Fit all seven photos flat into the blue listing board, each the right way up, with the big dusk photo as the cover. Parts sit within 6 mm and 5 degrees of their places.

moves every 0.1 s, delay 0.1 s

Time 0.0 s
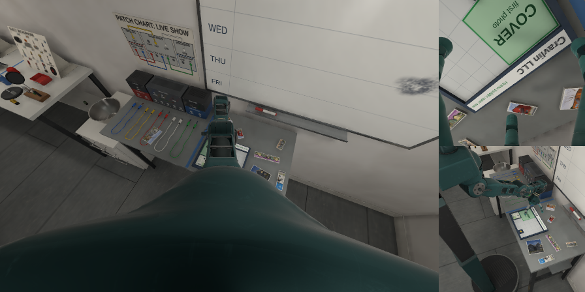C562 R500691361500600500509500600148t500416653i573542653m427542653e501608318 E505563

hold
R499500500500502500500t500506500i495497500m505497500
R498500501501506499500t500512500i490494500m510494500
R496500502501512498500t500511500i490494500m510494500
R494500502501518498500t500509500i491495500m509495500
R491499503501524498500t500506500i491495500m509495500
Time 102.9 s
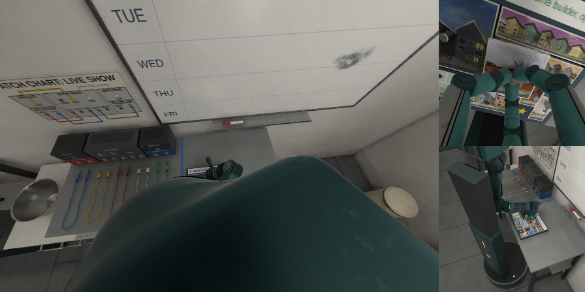C562 R495699298499600501599501488005t500491651i509505652m490506651e488645235 E461563

R500509499i462481464m538481465
Ri462481464m538481465
R501500500500500500500i462481464m538481465
Ri462481464m538482465
Ri462481464m538482465
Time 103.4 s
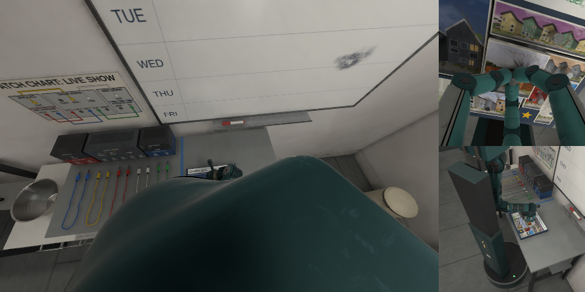C562 R496703297500600501599500484005t500491651i509505652m490506651e487645233 E461563

R499501501501499498500i462481463m538482465
R498503501502498495500i462481463m538482465
R498504500503498494500i462481463m538482465
R499506499503499496500i462481463m538482465
R499505499503500498500i462481464m538482465
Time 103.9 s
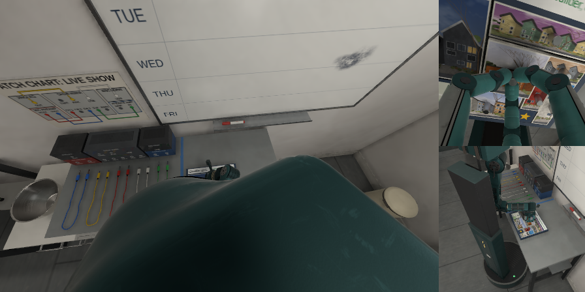C562 R495704297506600503599495486005t500491651i509505652m490506651e487644231 E461563

R499503499i461481464m538482465
R499502498i461481464m538482465
R498502497i461481464m538482465
R498502498499500501500t500525483i461481463m538482465
R499503500497500502500i461481463m538482465
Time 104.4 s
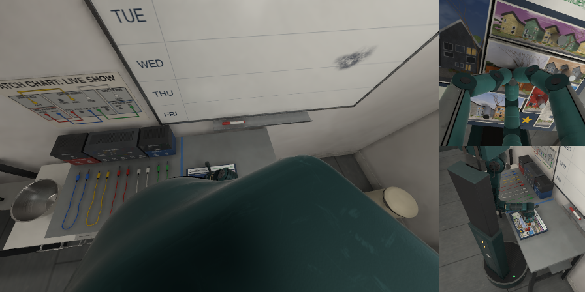C562 R495706296507600506599493486005t500491651i509505652m490506651e486644228 E461563

R500504501496500503500i461481463m538482465
R501504501497500503500i461481463m538482465
R501504501498500502500i461481463m538482465
R500503500i461481463m538482464
Ri461481463m538482464
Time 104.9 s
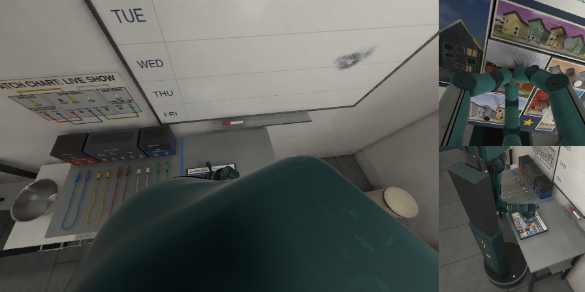C562 R495708296503600501599497486005t500491651i509505652m490506651e487645232 E461563

Ri461481463m538482464
Ri461481463m538482465
Ri461482463m538482465
Rt500524484i463481465m536482467
Rt500512493i479490486m520491487
Rt500499500i499500500m501500500
Ri501500500m499500500
Rt500499500i501501500m499500500
